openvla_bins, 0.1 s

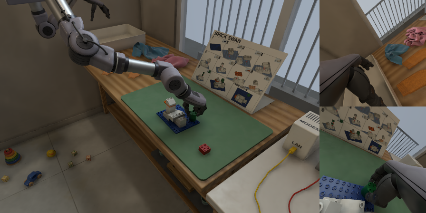R 148 28 926, 2 77 63, 97 -17 18, 23, tips 15 25 124, 22 64 125, 5 62 125, -12 43 56, -28 40 51. L -398 -593 1422, 1 80 60, -82 35 -46, 96, tips 15 12 123, 26 -105 124, 5 -106 125, -16 -106 122, -40 -102 103. Base. Camera 631, -1 -80 -60

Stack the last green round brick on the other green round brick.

128 129 129 128 128 128 22 128 128 128 128 128 128 128 128 128 128 128 128 128 128 128 128 128 128 128 128 128 255 128 128 128 128 128 128 128 128 128 128 128 128 128 128 128 128 128 128
